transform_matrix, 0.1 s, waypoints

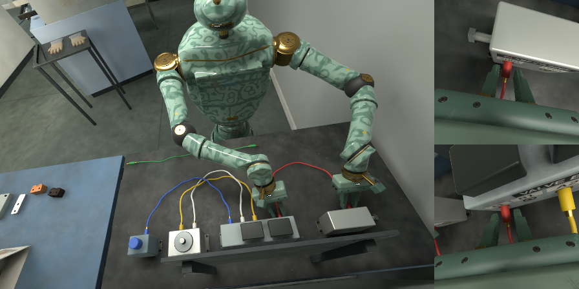R 648 102 55, 53 28 -80, 0 -94 -33, 26. L 648 351 57, 51 1 -86, 0 -100 -1, 26. Base. Camera 825 -44 809, -56 -5 -83, 9 99 -12
right matrix: 0.850 0.003 0.527 0.648 -0.172 -0.944 0.282 0.102 0.499 -0.330 -0.801 0.055; gripper: 0.026
left matrix: 0.858 -0.001 0.513 0.648 -0.005 -1.000 0.006 0.351 0.513 -0.007 -0.858 0.057; gripper: 0.026
base: 0.000 0.000 0.000

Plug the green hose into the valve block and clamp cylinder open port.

right matrix: 0.850 0.002 0.527 0.642 -0.169 -0.946 0.277 0.098 0.499 -0.325 -0.803 0.061
left matrix: 0.858 0.005 0.514 0.642 0.000 -1.000 0.010 0.350 0.514 -0.008 -0.858 0.063
